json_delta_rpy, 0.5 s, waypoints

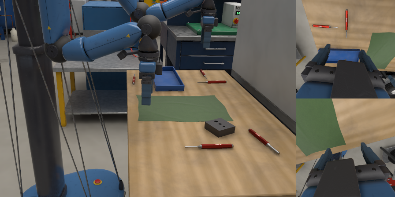R 380 -260 102, 0 0 -100, 0 -100 0, 94. L 611 185 196, 0 0 -100, 0 -100 0, 94. Base. Camera 438 -1148 460, -6 92 -38, 100 7 2

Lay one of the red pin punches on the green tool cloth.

{"right": {"position": {"x": 0.3, "y": -0.4, "z": -0.5}}, "left": {"position": {"x": 0.3, "y": -0.3, "z": -0.3}}, "base": {"forward": 69.2, "left": -72.1, "turn_left": 3.8}}
